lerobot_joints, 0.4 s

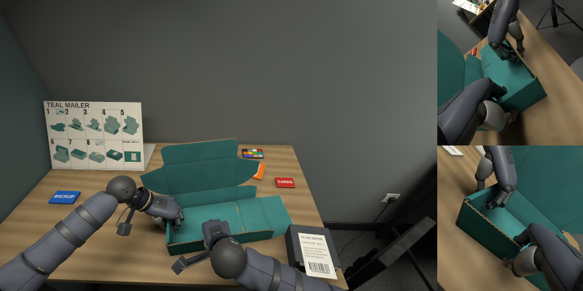R joints 24 16 -67 114 -4 -83 54, 410 34 894, 6 2 -100, 96 28 6, 1, tips 15 37 124, 20 53 126, 5 52 126, -13 51 122, -28 49 109. L joints 25 40 -36 100 71 -73 -47, 461 172 897, -1 5 -100, -19 98 5, 3, tips 16 -41 122, 21 -59 124, 4 -59 124, -12 -60 120, -27 -59 109. Torso joints 802. Base. Camera 135 2 1523, 77 2 -64, 3 -100 0
{"right_j1.pos": 23.8, "right_j2.pos": 16.3, "right_j3.pos": -66.6, "right_j4.pos": 113.7, "right_j5.pos": -4.1, "right_j6.pos": -83.1, "right_j7.pos": 54.3, "right_grip.pos": 1, "right_thumb_x.pos": 14.6, "right_thumb_y.pos": 37.1, "right_thumb_z.pos": 124.3, "right_index_x.pos": 20.5, "right_index_y.pos": 53.2, "right_index_z.pos": 126.1, "right_middle_x.pos": 5.2, "right_middle_y.pos": 52.2, "right_middle_z.pos": 126.1, "right_ring_x.pos": -13.4, "right_ring_y.pos": 50.6, "right_ring_z.pos": 121.9, "right_little_x.pos": -27.8, "right_little_y.pos": 48.8, "right_little_z.pos": 108.6, "left_j1.pos": 24.7, "left_j2.pos": 39.9, "left_j3.pos": -35.5, "left_j4.pos": 100.4, "left_j5.pos": 70.7, "left_j6.pos": -73.4, "left_j7.pos": -47.2, "left_grip.pos": 3, "left_thumb_x.pos": 15.7, "left_thumb_y.pos": -40.8, "left_thumb_z.pos": 122.0, "left_index_x.pos": 21.3, "left_index_y.pos": -58.9, "left_index_z.pos": 124.3, "left_middle_x.pos": 4.2, "left_middle_y.pos": -59.3, "left_middle_z.pos": 123.8, "left_ring_x.pos": -12.0, "left_ring_y.pos": -60.3, "left_ring_z.pos": 119.9, "left_little_x.pos": -27.4, "left_little_y.pos": -59.1, "left_little_z.pos": 109.1, "t1.pos": 801.6, "forward.pos": 0.0, "left.pos": 0.0, "turn_left.pos": 0.0}

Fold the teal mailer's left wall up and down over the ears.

{"right_j1.pos": 25.0, "right_j2.pos": 15.4, "right_j3.pos": -65.4, "right_j4.pos": 116.9, "right_j5.pos": -2.7, "right_j6.pos": -87.7, "right_j7.pos": 52.8, "right_grip.pos": 38, "right_thumb_x.pos": 14.5, "right_thumb_y.pos": 17.4, "right_thumb_z.pos": 124.3, "right_index_x.pos": 20.4, "right_index_y.pos": 76.2, "right_index_z.pos": 125.0, "right_middle_x.pos": 5.2, "right_middle_y.pos": 74.3, "right_middle_z.pos": 125.6, "right_ring_x.pos": -13.3, "right_ring_y.pos": 72.1, "right_ring_z.pos": 121.6, "right_little_x.pos": -28.7, "right_little_y.pos": 75.4, "right_little_z.pos": 108.6, "left_j1.pos": 24.7, "left_j2.pos": 39.9, "left_j3.pos": -35.7, "left_j4.pos": 100.4, "left_j5.pos": 70.5, "left_j6.pos": -73.6, "left_j7.pos": -46.9, "left_grip.pos": 0, "left_thumb_x.pos": 20.6, "left_thumb_y.pos": -73.5, "left_thumb_z.pos": 103.4, "left_index_x.pos": 19.9, "left_index_y.pos": -39.6, "left_index_z.pos": 116.0, "left_middle_x.pos": 5.1, "left_middle_y.pos": -47.3, "left_middle_z.pos": 117.8, "left_ring_x.pos": -12.1, "left_ring_y.pos": -57.7, "left_ring_z.pos": 119.6, "left_little_x.pos": -26.8, "left_little_y.pos": -57.6, "left_little_z.pos": 108.7, "t1.pos": 801.6, "forward.pos": -0.1, "left.pos": 0.0, "turn_left.pos": 0.0}
